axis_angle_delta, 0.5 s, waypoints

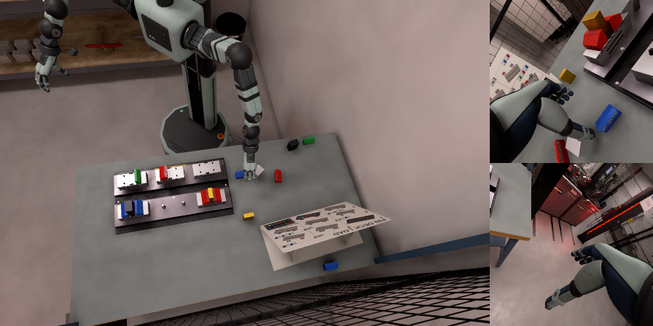R 539 -158 1178, 0 0 -100, 100 0 0, 81, tips 13 -10 103, 18 89 104, 3 90 105, -11 90 102. L 330 623 978, 0 0 -100, -78 -62 0, 71, tips 13 2 105, 18 -81 105, 3 -81 106, -11 -81 102. Base. Camera 788 820 2129, -38 -17 -91, -56 82 8

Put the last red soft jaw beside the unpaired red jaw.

right position: 0.0 0.0 0.0; rotation: 0.99 0.04 -0.16 0.1
left position: -9.3 11.8 -3.8; rotation: -0.04 -0.28 -0.96 2.9; gripper: 7.2; thumb: 0.0 0.0 0.0; index: 0.0 0.0 0.0; middle: 0.0 0.0 0.0; ring: 0.0 0.0 0.0
base: 0.0 0.0 0.0
